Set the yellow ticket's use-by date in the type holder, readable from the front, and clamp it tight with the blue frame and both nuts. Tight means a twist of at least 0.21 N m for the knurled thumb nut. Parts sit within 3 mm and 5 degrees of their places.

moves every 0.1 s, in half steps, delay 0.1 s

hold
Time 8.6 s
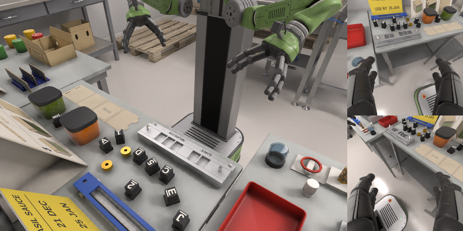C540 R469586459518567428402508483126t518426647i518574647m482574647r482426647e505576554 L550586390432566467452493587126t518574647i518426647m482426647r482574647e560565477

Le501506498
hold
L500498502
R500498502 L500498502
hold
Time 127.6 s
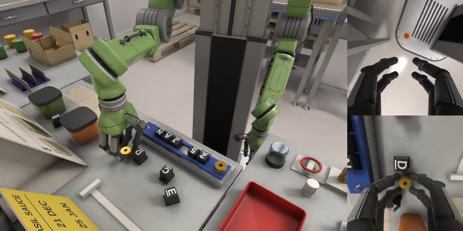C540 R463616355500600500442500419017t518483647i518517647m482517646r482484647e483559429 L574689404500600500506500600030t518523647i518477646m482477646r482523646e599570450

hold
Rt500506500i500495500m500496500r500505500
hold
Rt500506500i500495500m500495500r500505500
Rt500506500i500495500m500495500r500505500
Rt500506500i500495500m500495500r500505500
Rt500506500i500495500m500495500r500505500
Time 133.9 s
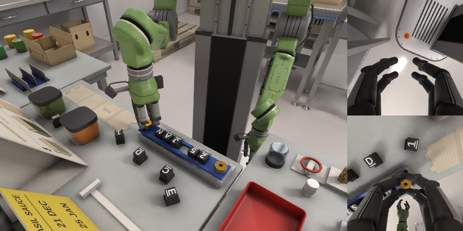C540 R477607372500600500470500595000t519496646i518507646m482506645r482495645e488565445 L574689404500600500506500600030t518523647i518477646m482477646r482523646e599569449

R502504501500610500500
R504502501500610500500
R502500501500610500500t499510495m500486493
R502502501500610500500
R502502501500610500500e500488502
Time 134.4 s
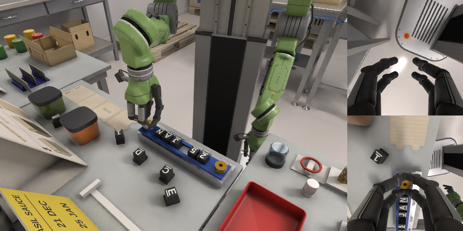C540 R477607372499600500564500577000t520499645i518504645m482503644r482497645e488559447 L574689404500600500506500600030t518523647i518477646m482477646r482523646e599569449

R502500501500610498500e500494502
R502502500500610498500e500500500
R502502500500610500500e500500500
R502500501500608500500i500484492e500502500
R502502501500608500500e500502500
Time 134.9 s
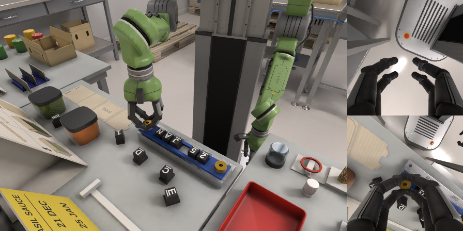C540 R477607372500600500599500487000t520497646i518504645m482503644r482496645e488558447 L574689404500600500506500600030t518523647i518477646m482477646r482523646e598569449

R502502501500610500500e500500500
R502500501500610500500e500500500
R502500501500608498500t499512494e500500502
R502502501500608498500r500516492e500502502
R502500501500608500500e500500502
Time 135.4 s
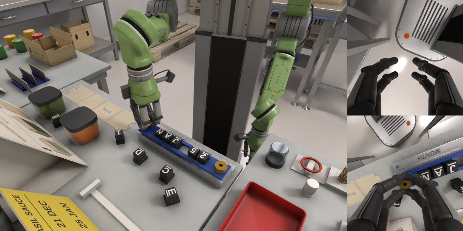C540 R477607372500600500533500406000t520498646i518503645m482503644r482497645e488558447 L574689404500600500506500600030t518523647i518477646m482477646r482523646e598569449

R504500501500608500500m500486492e500500502
R504500501500610500500i500483491m500485492r500516491e500502502
R504500501500610500500e500500502
R504500499500608500500e500502500
R504500499500608500500
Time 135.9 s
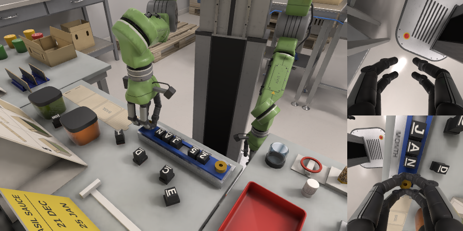C540 R477607372500600500439500421000t520498646i518504645m482503645r482498645e488558447 L574689404500600500506500600030t518523647i518477646m482477646r482523646e598569449

R504500499498608500500e500500502 Le500498500
R504500499498608500500e500502502
R502500500500608500500e500500500
R502500500500608500500e500500498
R502500500500610500500e500500500
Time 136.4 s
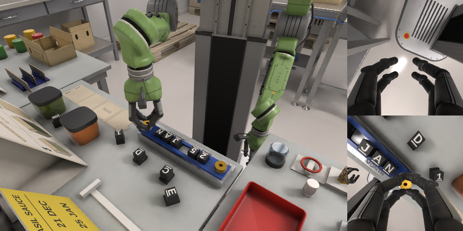C540 R477607372500600500400500508000t520498645i518504645m482504645r482498645e488557447 L574689404500600500506500600030t518523647i518477646m482477646r482523646e598569449

R502500500500610500500
R502500500500586500500e500492500
R502500500500542500500
hold
hold
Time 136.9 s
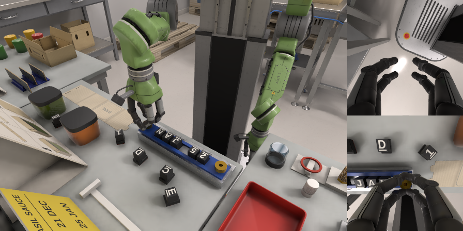C540 R477607372499600500422499563000t520499645i518505646m482504645r482498644e488556447 L574689404500600500506500600030t518523647i518477646m482477646r482523646e598569449

hold
Rt499508495i500485492m500487493r500512493
R502500501500496500500t499498499i500496497m500497498r500501498
R502498501500492500500t499487501i500508500m500510501r500488501
R502498500500484498500t499484502i500513501m500514502r500484502
R502496500500464498500t498483502i500515502m500516502r500483503
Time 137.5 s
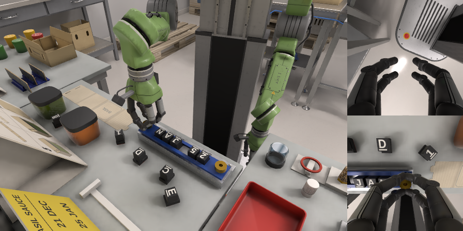C540 R477608372500600500419500558004t519489646i518509645m482508645r482491645e488557447 L574689404500600500506500600030t518523647i518477646m482477646r482523646e598569449

R499494502500438500500t499491501i500514502m500515502r500488502
R499496502500410500500t499497500m500508501r500496501
R499500502500390500500t500501500i500501500m500501500
R498500500500384500500i500498500m500497500r500502500
R498500500500382500500i500497500
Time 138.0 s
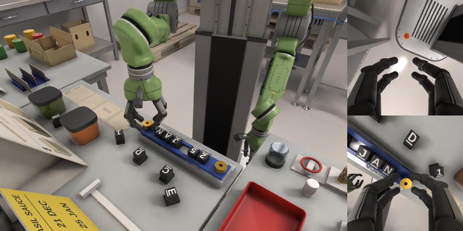C540 R477607372500600500402500479023t518481647i518520647m482520647r482481647e488560447 L574689404500600500506500600030t518523647i518477646m482477646r482523646e598569449

R498500500500382500500
R500498500500382500500
R500500500500380500500i500499500
R500500500500380500500
R500500502502382500500
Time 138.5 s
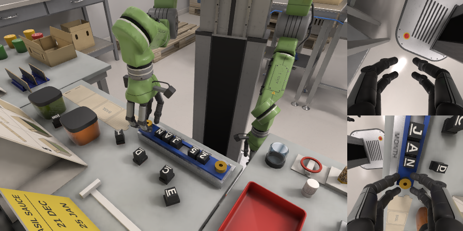C540 R477607372500600500474500403020t518482647i518518647m482518647r482482647e488564446 L574689404500600500506500600030t518523647i518477646m482477646r482523646e598569449

R500500502502382501500
R500500500500382500500e500502500
R500500500500382500500e500492502 Le501504504
R499500502500380500500
R500500502500380500500e500504498
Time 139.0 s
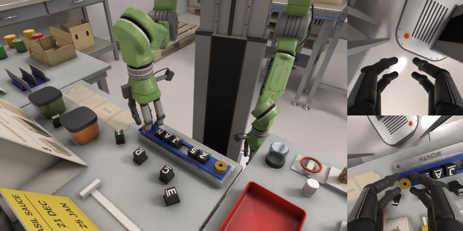C540 R477607372500600500574500433020t518482647i518518647m482518647r482482647e488566445 L574689404500600500506500600030t518523647i518477646m482477646r482523646e599569450

R500498498500382500500
R500504500500382500500e500502500
R500504500500380500500
R500502500500380500500e500502498
R500502500500382500500e500500500
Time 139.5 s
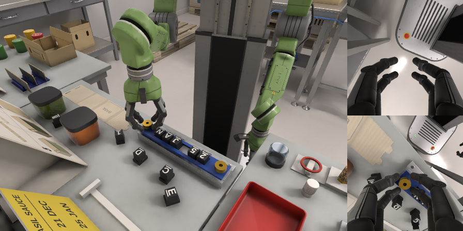C540 R477607372500600500597500525020t518482647i518518647m482518647r482482647e488566445 L574689404500600500506500600030t518523647i518477646m482477646r482523646e598569449

R500500502500390502500
R500500502500430502500e500500502 Le500502500
R500500500500474500500
hold
hold
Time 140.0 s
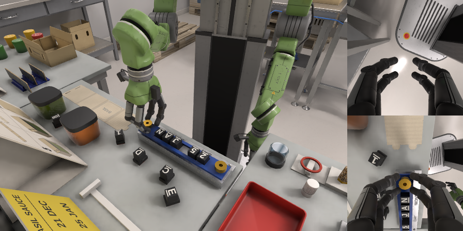C540 R477608372500600500563500578020t518482647i518518647m482518647r482482647e488566445 L574689404500600500506500600030t518523647i518477646m482477646r482523646e598569449

Rt500503500i500497500m500497500r500503500
Rt500505500i500495500m500495500r500505500
Rt500505500i500495500r500505500
Rt500505500i500495500m500495500r500505500
Rt500505500i500495500m500495500r500505500
Rt500505500i500495500m500495500r500505500
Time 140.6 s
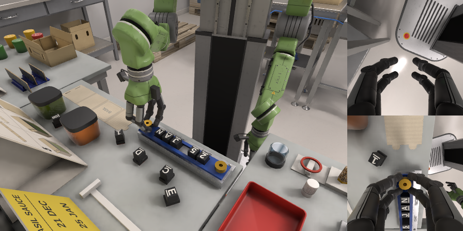C540 R477608372500600500563500578009t518488647i518513647m482513647r482487647e488566445 L574689404500600500506500600030t518523647i518477646m482477646r482523646e598569449

Rt500501500i500495500m500495500r500505500
Rt500499500i500499500m500495500r500506500
Rm500494499
Rt500507497i500491496m500492496r500508496
Rt500512495i500485493m500488494r500512493
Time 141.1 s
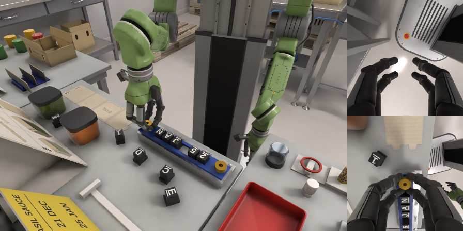C540 R477608372500600500563500578005t518489647i518510647m482507647r482493647e488566445 L574689404500600500506500600030t518523647i518477646m482477646r482523646e598569449

Rt500512495i500484493m500487493r500514492
R500498500500506500500
R500496500500542500500r500510495
R500496502498582500500
R500498502498604500500t499508497i500487494m500490495r500510495
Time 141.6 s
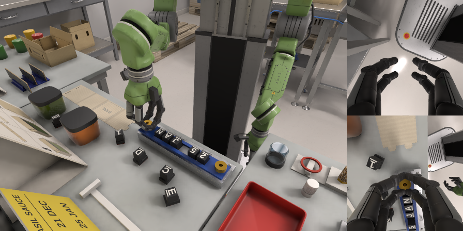C540 R477608372500600501578500563000t519494645i518506646m482503645r482497645e488566445 L574689404500600500506500600030t518523647i518477646m482477646r482523646e598569449

R500498500500606500500t499510496i500485493m500488494r500512494
R499496502500606500500t499511495i500483492m500486493r500514493
R499496502498608500500t500512494i500482491m500485492r500515492
R500498502498608500500r500515492
R500498502500606500500
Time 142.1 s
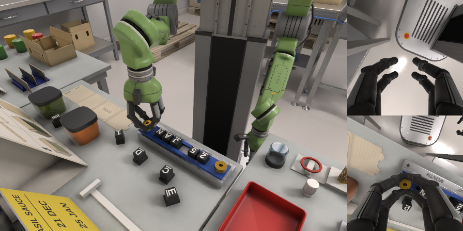C540 R477608372499600500592501461000t519494646i518506646m482503645r482497645e488559447 L574689404500600500506500600030t518523647i518477646m482477646r482523646e598569449

R500498502500606500500t499512494e500494500
R500498502498606500500
R500498502498608500500e500502502
R500498502500608500500e500500500
R501498504500606500500e500502500
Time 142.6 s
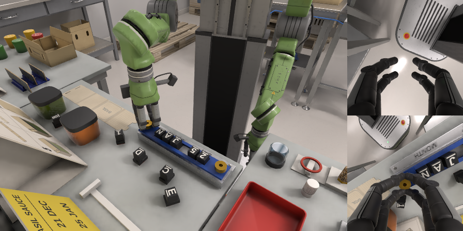C540 R477608372499600500518500402000t519494645i518506646m482503645r482497645e488558447 L574689404500600500506500600030t518523647i518477646m482477646r482523646e599570450

R500498502500606500500e500502502
R502498501498606500500e500500502
R502498501498606500500e500498502
R502498501498608500500e500496502
R502498501500608500500e500500500
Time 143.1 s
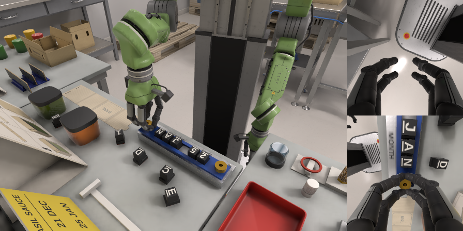C540 R477608372499600500435500424000t519494645i518506646m482504645r482498645e488558447 L574689404500600500506500600030t518523647i518477646m482477646r482523646e599569450

R502498501500606500500e500500500
R502498501500606500500e500500500
R502498501498608500500e500500500
R500498500498606500500e500500500
R500498500500606500500
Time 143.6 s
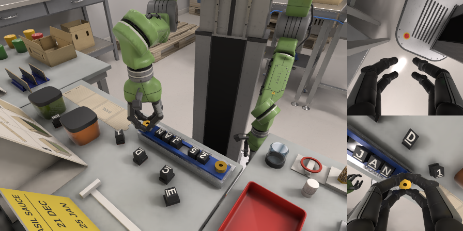C540 R477608372499600500401499512000t519495645i518506646m482504645r482498645e488558447 L574689404500600500506500600030t518523647i518477646m482477646r482523646e599569450

R502498500500600500500e500496500 Le500498500
R502498500500564500500r500515492
hold
hold
hold
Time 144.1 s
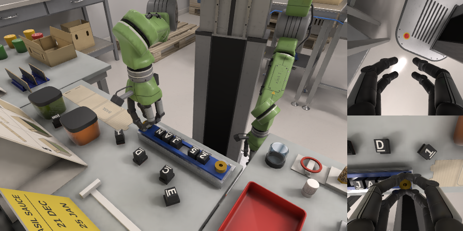C540 R477608372500600500423500564000t519495645i518506646m482504645r482498645e488557447 L574689404500600500506500600030t518523647i518477646m482477646r482523646e599569450

Rt499510495i500484492m500487493r500512493
R500498500500498500500t499501498i500495496m500497497r500501497
R500496500500494500500t499491501i500508500m500510501r500489501
R500494500500486500500t499488501i500512501m500515502r500484502
R502492500500464500500t499487502i500513502m500516503r500483503
R500496502500438500500i500510501m500513502r500486502
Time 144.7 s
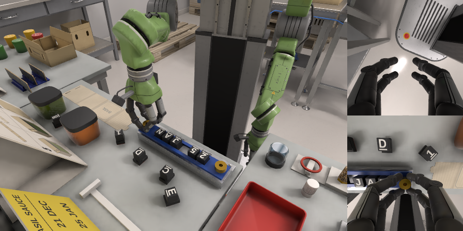C540 R477607372500600500415499553016t518483647i518515646m482515646r482485646e488557447 L574689404500600500506500600030t518523647i518477646m482477646r482523646e599569450

R500500502500412500500t500498500i500504500m500504500r500495501
R498500500500392500500i500500499r500501500
R500500500500384500500i500498500m500498500
R500500500502382500500m500498500
R500500500502382500500t500501500
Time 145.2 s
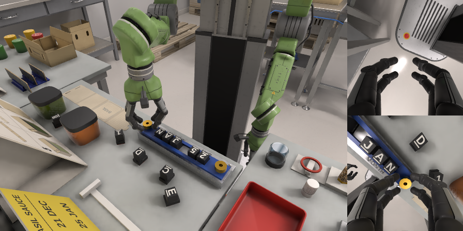C540 R477607372500600500404500471021t518481647i518519646m482519647r482481647e488560447 L574689404500600500506500600030t518523647i518477646m482477646r482523646e599569450

R500500500500380500500
R500498500500382500500
R500500502500382500500
R498500500500382500500
R498500500502382500500
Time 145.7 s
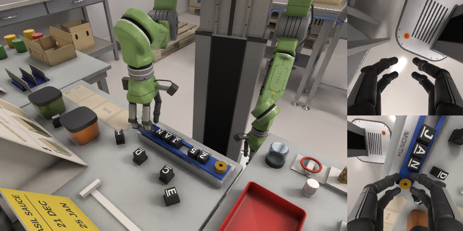C540 R477607372499600500493499400019t518482647i518518647m482518647r482482647e488566446 L574689404500600500506500600030t518523647i518477646m482477646r482523646e599569450

R500498500502382500500e499500496
R500500502500380500500e500494502
R500500502500382500500
R500502502500382500500e500500498
R500500500500380500500
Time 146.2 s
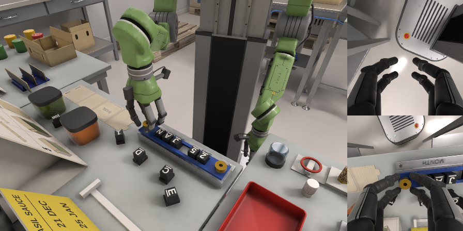C540 R477607372500600500585500447019t518482647i518518647m482518647r482482647e488566445 L574689404500600500506500600030t518523647i518477646m482477646r482523646e598569449

R500502500500380500500e500500500 Le500500498
R500504500500382500500e500500498
R500502500500382502500
R500502500500382502500e500504500 Le500502500
R500500502500390500500e500496502 Le500502500
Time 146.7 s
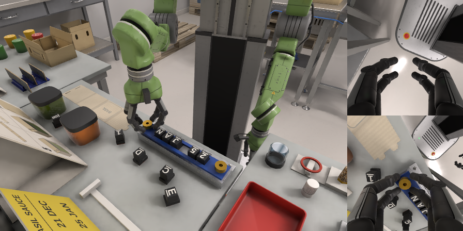C540 R477608372500600500591500542019t518482647i518518647m482518647r482482647e488567445 L574689404500600500506500600030t518523647i518477646m482477646r482523646e598569449

R500498502500430500500
R499500502500472500500
hold
R500500500
Rt500503500i500497500m500497500r500503500
Rt500505500i500495500m500495500r500505500
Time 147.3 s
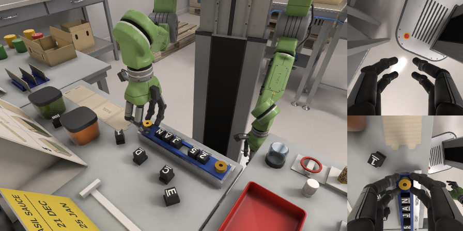C540 R477608372500600500565500576019t518483647i518517647m482518647r482482647e488567445 L574689404500600500506500600030t518523647i518477646m482477646r482523646e598569449

Ri500495500m500495500
Rt500505500i500495500m500495500r500505500
Rt500505500i500495500m500495500r500505500
Rt500505500i500495500m500495500r500505500
Rt500499500i500495500m500495500r500505500
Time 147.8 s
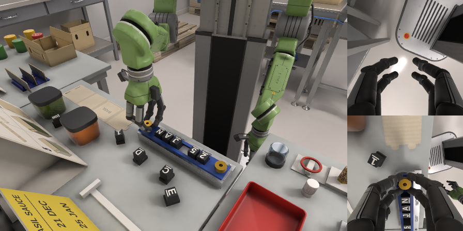C540 R477608372500600500565500576005t518490647i518510647m482511647r482489647e488567445 L574689404500600500506500600030t518523647i518477646m482477646r482523646e598569449

Ri500494500m500495500r500501500
Rt500502499i500498499m500498499r500502499
Rt500508497i500491495m500492496r500509496
Rt500514495i500484491m500485492r500517492
Rt500515493i500480489m500482490r500521489
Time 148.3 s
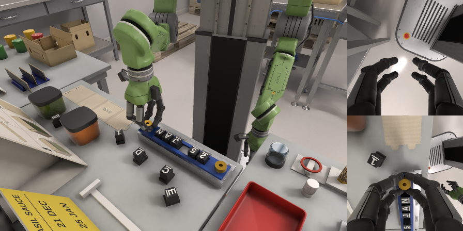C540 R477608372500600500565500576000t518493646i518507646m482506645r482492646e488567445 L574689404500600500506500600030t518523647i518477646m482477646r482523646e598569449

R500498500500508500500r500519490
R500498500500544500500
R500498500500582500500i500483491r500517491
R500496500500602500500
R500498500498606500500
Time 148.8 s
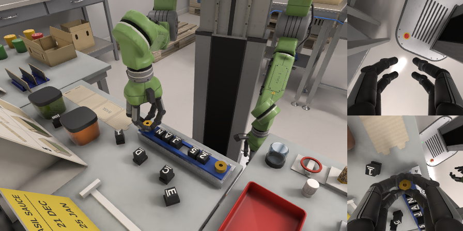C540 R477608372500600501594500535000t519494645i518506645m482505645r482494645e488564446 L574689404500600500506500600030t518523647i518477646m482477646r482523646e598569449

R500498500498606500500
R500496502500606500500
R500498502500606500500
R500498502500606500500
R500496502500606500500e500492502
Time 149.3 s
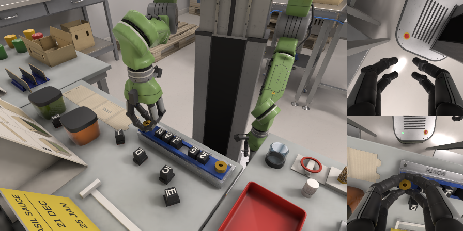C540 R477608372500600500586500450000t519494645i518506645m482505645r482494645e488559447 L574689404500600500506500600030t518523647i518477646m482477646r482523646e598569449

R500498502500606500500
R500498502498606500500e500500502
R500496502498606500500e500502502
R500496502500606500500e500502500
R500498502500606500500e500500498
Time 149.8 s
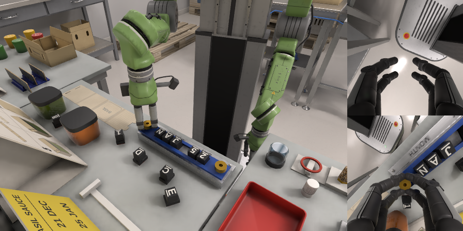C540 R477608372500600500506500400000t519494645i518506645m482505645r482494645e488558447 L574689404500600500506500600030t518523647i518477646m482477646r482523646e599570450

R500496502500606500500e500500500
R500496502498604500500e500498502
R500496502498606500500e500496502
R500496502500606500500e500500500
R500496502500606500500e500500500
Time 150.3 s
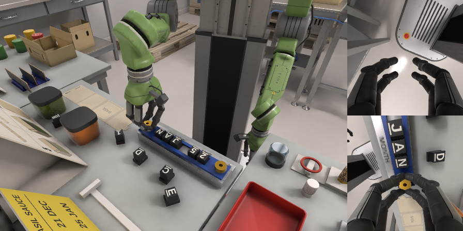C540 R477608372500600500421500439000t519494645i518506645m482505645r482494645e488558447 L574689404500600500506500600030t518523647i518477646m482477646r482523646e599569450

R502496501500606500500e500500500
R502496501498606500500e500500500
R502496501498606500500e500500502
R502496501500606500500
R502496501500600500500e500486500
